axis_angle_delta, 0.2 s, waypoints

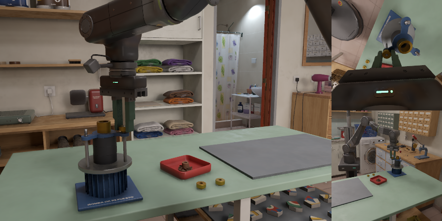R 496 459 177, 0 1 -100, 55 83 1, 25. Camera -165 350 318, 99 1 -16, 1 -100 -1

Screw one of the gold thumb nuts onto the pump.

position: 0.0 0.0 0.0; rotation: 0.00 0.00 -1.00 19.0; gripper: 2.1
